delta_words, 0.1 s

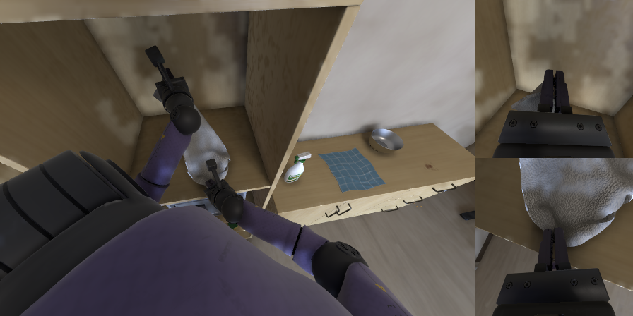R -92 488 234, -48 59 65, 81 1 59, 3. L -190 220 426, -43 -10 90, 90 1 44, 2. Head 35 55. Camera 1748, 0 82 57, 100 0 0

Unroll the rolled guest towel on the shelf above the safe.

R right 14 up 37 away 3 tipaway 3 cw 4 tipleft 3 close 3 L left 10 up 1 near 11 ccw 1 tipleft 1 close 1
